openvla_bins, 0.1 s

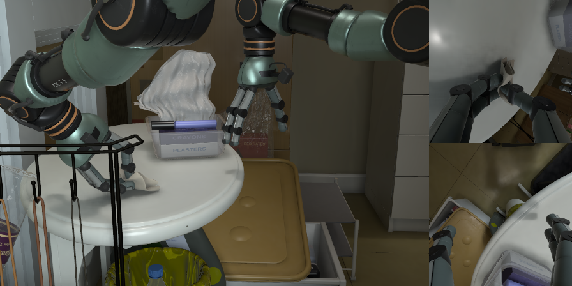R 86 -24 1033, 1 96 26, -75 18 -64, 126, tips 0 -75 146, 12 74 147, -12 74 147. L -152 62 897, 50 60 62, 55 -78 30, 0, tips 0 8 146, 12 -5 147, -12 -4 147. Camera 973, 0 -96 -27

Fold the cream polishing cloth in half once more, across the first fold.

128 128 128 128 128 128 255 128 128 128 128 128 128 128 128 128 128 126 127 125 127 132 0 128 135 130 128 120 130 128 121 130
